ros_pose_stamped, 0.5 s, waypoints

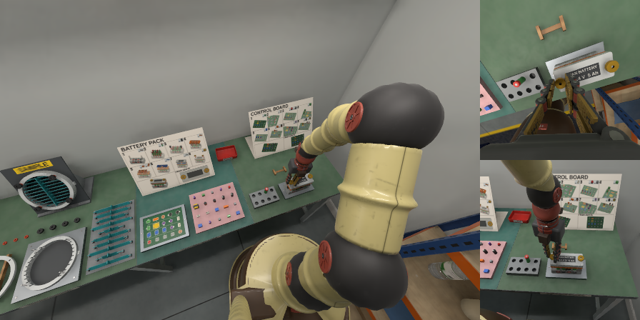R 448 -101 122, 0 0 -100, -1 -100 0, 23. Base. Camera 47 187 938, 55 -3 -83, -5 -100 0
pose: {position: {x: 0.4482, y: -0.1015, z: 0.1220}, orientation: {x: -1.000, y: 0.007, z: -0.001, w: 0.001}}
gripper: {position: 0.0232}
base: {forward: 0.0000, left: 0.0000, turn_left: 0.000}

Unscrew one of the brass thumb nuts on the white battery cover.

pose: {position: {x: 0.4483, y: -0.1012, z: 0.1220}, orientation: {x: -0.982, y: -0.188, z: 0.000, w: 0.001}}
gripper: {position: 0.0133}
base: {forward: 0.0004, left: 0.0003, turn_left: 0.000}
